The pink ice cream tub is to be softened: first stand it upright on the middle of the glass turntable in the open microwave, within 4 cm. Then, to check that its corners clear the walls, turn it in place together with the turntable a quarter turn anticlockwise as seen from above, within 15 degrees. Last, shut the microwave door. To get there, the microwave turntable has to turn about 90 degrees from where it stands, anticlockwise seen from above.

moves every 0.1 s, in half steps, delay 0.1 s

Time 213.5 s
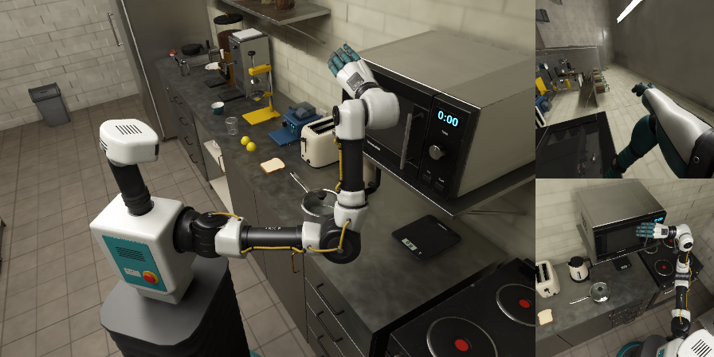C538 R548606482533541585440440552096t515464606i521630607m504631608r487631604l469625583e527671406

done
